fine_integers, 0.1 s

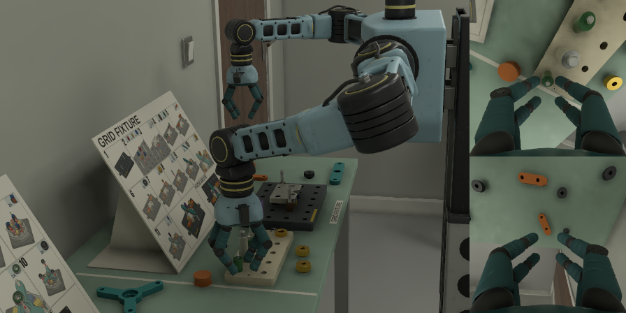R 469 -309 151, 0 0 -100, 100 10 0, 27, tips 19 -21 131, 19 22 131, -19 21 131, -19 -21 131. L 314 364 44, 0 0 -100, -87 -50 0, 21, tips 19 19 131, 19 -19 131, -19 -18 131, -19 20 131. Base. Camera 17 1439 596, 25 -92 -30, -97 -25 -5
46936,-30928,15063,-21103,-23253,53,2715,1857,-2148,13078,1857,2187,13078,-1857,2096,13079,-1857,-2086,13078,31351,36369,4359,27201,-15711,-61,2138,1862,1852,13135,1857,-1906,13111,-1857,-1848,13105,-1857,1961,13085,0,0,0

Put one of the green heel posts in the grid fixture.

46948,-30916,15058,-21103,-23256,55,2748,1857,-2186,13079,1857,2187,13086,-1857,2082,13097,-1857,-2027,13080,31392,36384,4287,27202,-15713,-58,1236,1862,1321,13133,1857,-1416,13110,-1857,-1358,13104,-1857,1568,13084,9,3,0
